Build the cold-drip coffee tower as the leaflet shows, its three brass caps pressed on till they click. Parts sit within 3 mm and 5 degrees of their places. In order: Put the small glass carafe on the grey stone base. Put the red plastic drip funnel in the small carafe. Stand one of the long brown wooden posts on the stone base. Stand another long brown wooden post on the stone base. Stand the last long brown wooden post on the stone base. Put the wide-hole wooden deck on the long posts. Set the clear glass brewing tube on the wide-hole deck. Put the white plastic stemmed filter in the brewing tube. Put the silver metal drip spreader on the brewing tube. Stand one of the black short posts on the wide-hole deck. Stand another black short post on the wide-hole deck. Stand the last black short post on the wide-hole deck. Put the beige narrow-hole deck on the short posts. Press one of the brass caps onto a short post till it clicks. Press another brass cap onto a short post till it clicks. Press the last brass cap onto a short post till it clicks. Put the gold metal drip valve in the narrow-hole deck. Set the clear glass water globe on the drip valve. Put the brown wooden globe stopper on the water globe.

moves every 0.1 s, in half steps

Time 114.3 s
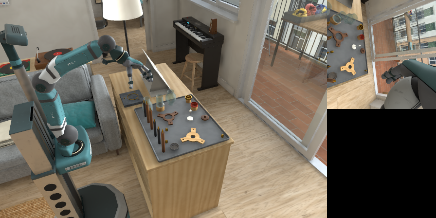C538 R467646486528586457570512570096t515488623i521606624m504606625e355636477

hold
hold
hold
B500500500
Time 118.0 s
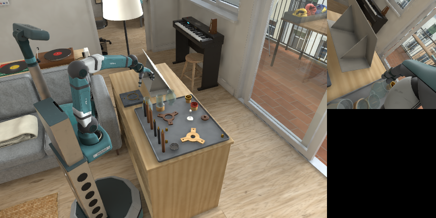C538 R461709593500600499566500575096t515488623i521606624m504606625e387637505

R495500503
hold
hold
hold
R498510501t500503501i500498501m500499500
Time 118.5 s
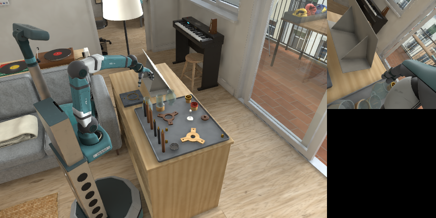C538 R460709594500600500566500575096t515488623i521606624m504606625e387637505

R500524503t500508503i500495502m500497501
R500538503t500504501m500495500
R499548506t500505501i500495501m500490500
R496560508500498500500t500503500i500493500m500491500
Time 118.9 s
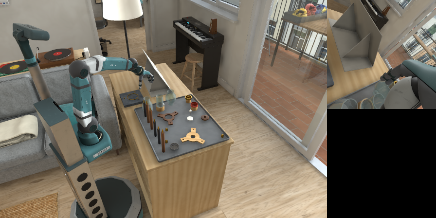C538 R460716594500600500566500575091t515494625i521599626m504601625e388637507

R497572509t500509500i500493499m500492500
R499580508t500510500
R500584507502498499500i500495499m500496500
R499580506t500502500m500495500
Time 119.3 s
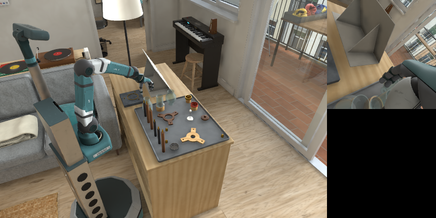C538 R460732596500600500565500576073t515504625i521591625m504593626e393638512

R498574504t500501500i500499500m500499500
R498560501t500510500i500494500m500496500
R499548498500500500500t500502500i500498500m500499500
R500534497t500510500i500492500m500495500
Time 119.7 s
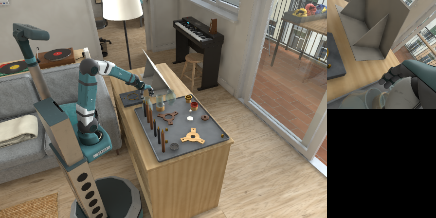C538 R460745597500600500565500576063t515509625i521586626m504589626e398640518

R500524500t500496500i500502500m500499500
R500512500
R500504500
hold
